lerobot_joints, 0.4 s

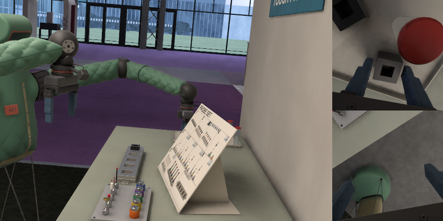R joints 116 69 -90 120 -70 105 -127, 599 -372 1095, 0 0 -100, 0 -100 0, 110. L joints 118 71 -122 102 97 -83 57, 723 544 872, 1 0 -100, 47 -88 0, 46. Torso joints 513. Base. Camera 1301 -1466 1375, -32 93 -19, 94 34 8
{"right_j1.pos": 115.6, "right_j2.pos": 69.1, "right_j3.pos": -90.4, "right_j4.pos": 119.6, "right_j5.pos": -70.3, "right_j6.pos": 105.3, "right_j7.pos": -126.9, "right_grip.pos": 100, "left_j1.pos": 117.7, "left_j2.pos": 71.3, "left_j3.pos": -121.7, "left_j4.pos": 102.4, "left_j5.pos": 96.8, "left_j6.pos": -82.5, "left_j7.pos": 56.5, "left_grip.pos": 42, "t1.pos": 513.3, "forward.pos": 0.0, "left.pos": 0.0, "turn_left.pos": 0.0}

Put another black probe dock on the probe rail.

{"right_j1.pos": 115.6, "right_j2.pos": 69.1, "right_j3.pos": -90.4, "right_j4.pos": 119.6, "right_j5.pos": -70.3, "right_j6.pos": 105.3, "right_j7.pos": -126.9, "right_grip.pos": 100, "left_j1.pos": 117.7, "left_j2.pos": 71.2, "left_j3.pos": -121.6, "left_j4.pos": 102.2, "left_j5.pos": 96.9, "left_j6.pos": -82.7, "left_j7.pos": 56.5, "left_grip.pos": 23, "t1.pos": 513.3, "forward.pos": 0.0, "left.pos": 0.0, "turn_left.pos": 0.0}
